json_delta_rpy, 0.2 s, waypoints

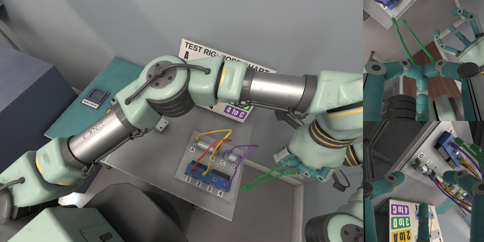R 612 -239 209, -28 43 -86, -47 72 52, 65, tips 0 -40 146, 35 20 147, -35 20 146. L 508 -188 380, 10 -29 -95, 98 18 5, 1, tips 0 8 134, 8 -4 129, -6 -6 134. Base. Camera 223 -6 765, 41 25 -88, 65 -76 9

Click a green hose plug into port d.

{"right": {"position": {"x": -4.7, "y": 7.4, "z": -7.8}, "rotation": {"roll": -0.1, "pitch": 0.0, "yaw": 0.0}, "grip": 0.46, "thumb": {"thumb_x": 0.0, "thumb_y": 0.2, "thumb_z": -0.1}, "index": {"index_x": 0.1, "index_y": -0.4, "index_z": -0.1}, "middle": {"middle_x": 0.0, "middle_y": 0.1, "middle_z": -0.1}}, "left": {"position": {"x": 37.7, "y": 20.9, "z": 1.2}, "rotation": {"roll": -1.4, "pitch": 1.1, "yaw": 4.4}, "grip": 0.00, "thumb": {"thumb_x": 0.0, "thumb_y": -8.0, "thumb_z": -6.0}, "index": {"index_x": -1.9, "index_y": 1.0, "index_z": -1.2}, "middle": {"middle_x": 9.5, "middle_y": 7.7, "middle_z": -7.4}}}
